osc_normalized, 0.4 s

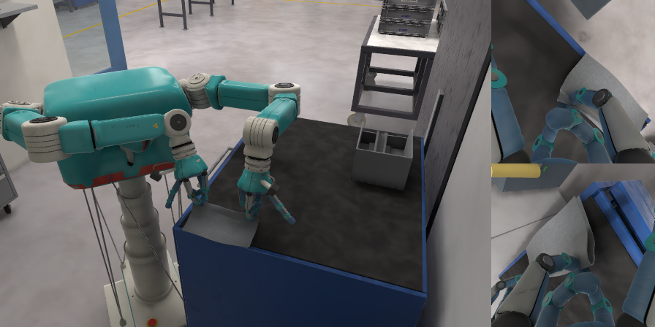R 473 122 45, 50 9 -86, -67 67 -32, 0, tips 0 1 117, 97 0 107, 0 12 123, 17 0 79. L 573 218 43, 23 -21 -95, 66 -68 31, 0, tips 0 2 120, 100 0 105, 0 -11 120, 18 0 80. Camera 1213 -86 673, -76 34 -55, 41 91 0

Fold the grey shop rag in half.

[-0.135, 0.132, -0.045, -0.019, -0.102, 0.023, 1.00, 0.000, 0.000, 0.000, 0.000, 0.000, 0.000, 0.000, 0.000, 0.000, 0.000, 0.000, 0.000, -0.136, 0.136, -0.041, -0.063, -0.054, 0.002, 1.00, 0.000, 0.000, 0.000, 0.000, 0.000, 0.000, 0.000, 0.000, 0.000, 0.000, 0.000, 0.000]
